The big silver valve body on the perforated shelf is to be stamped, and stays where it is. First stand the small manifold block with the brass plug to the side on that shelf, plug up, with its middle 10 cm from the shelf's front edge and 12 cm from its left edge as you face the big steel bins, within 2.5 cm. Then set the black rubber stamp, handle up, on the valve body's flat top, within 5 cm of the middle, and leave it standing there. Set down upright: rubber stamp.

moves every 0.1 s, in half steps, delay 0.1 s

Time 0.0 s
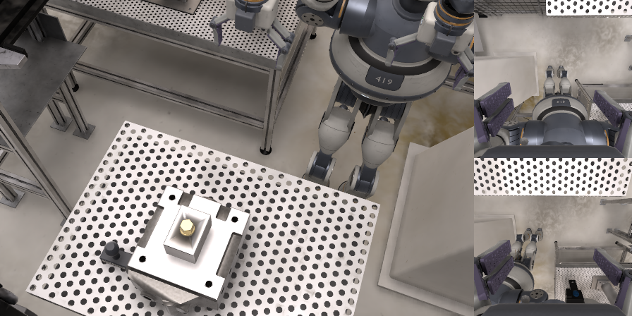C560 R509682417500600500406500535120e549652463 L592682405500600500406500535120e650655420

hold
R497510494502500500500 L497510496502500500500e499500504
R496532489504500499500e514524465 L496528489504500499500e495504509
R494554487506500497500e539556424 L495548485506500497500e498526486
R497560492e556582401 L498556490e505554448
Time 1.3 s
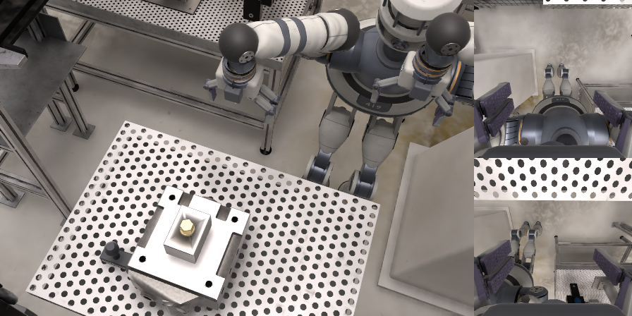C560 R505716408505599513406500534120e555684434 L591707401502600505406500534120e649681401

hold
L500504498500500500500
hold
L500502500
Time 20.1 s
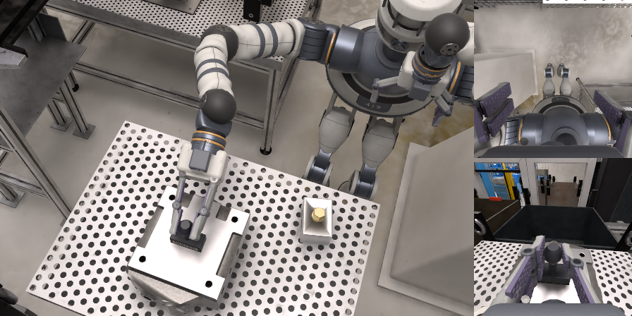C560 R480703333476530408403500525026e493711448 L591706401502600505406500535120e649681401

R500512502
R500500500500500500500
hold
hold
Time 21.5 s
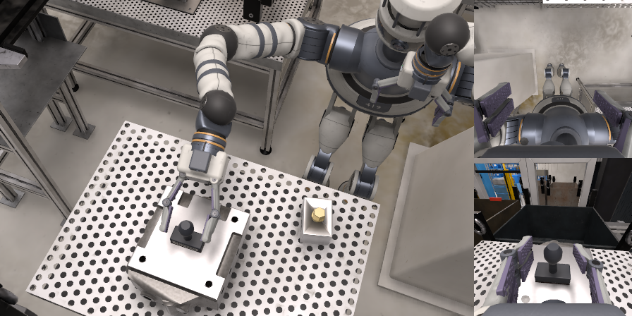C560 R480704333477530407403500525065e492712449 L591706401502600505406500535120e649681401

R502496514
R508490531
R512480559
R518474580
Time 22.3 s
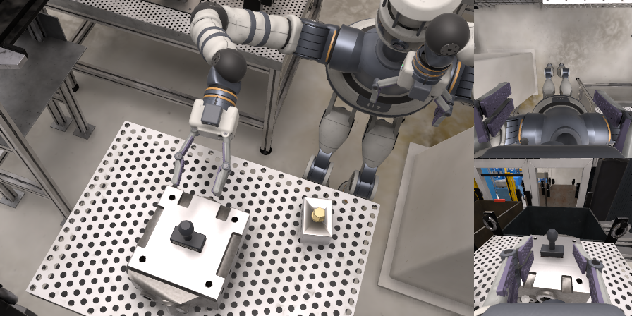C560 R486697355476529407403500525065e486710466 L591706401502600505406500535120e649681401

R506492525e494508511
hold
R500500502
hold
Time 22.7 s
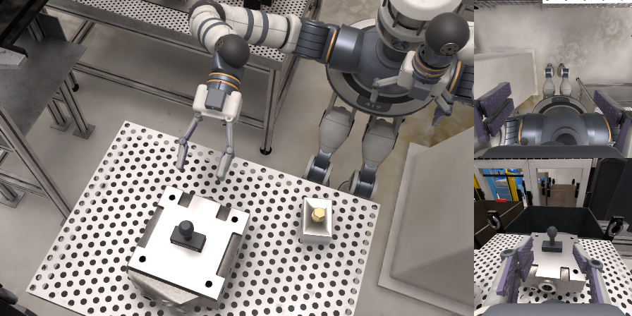C560 R487695360477530407403500525065e485712469 L591706401502600505406500535120e649681401

hold
hold
hold
hold
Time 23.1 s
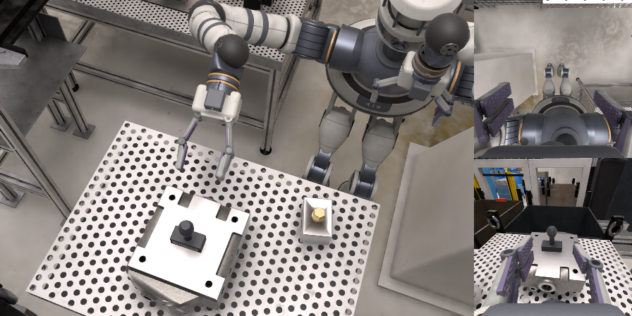C560 R486695360477530407403500525065e485712469 L591706401502600505406500535120e649681401

hold
hold
hold
hold
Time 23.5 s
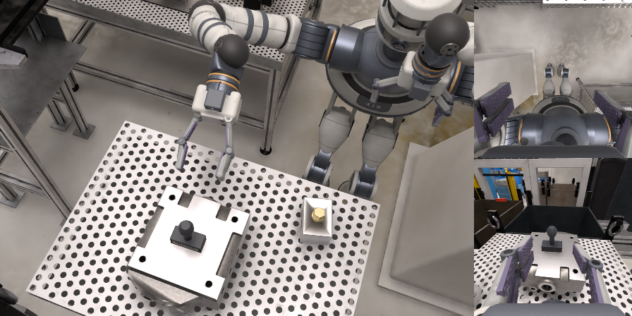C560 R486695360477530407403500525065e485712469 L591706401502600505406500535120e649681401

done
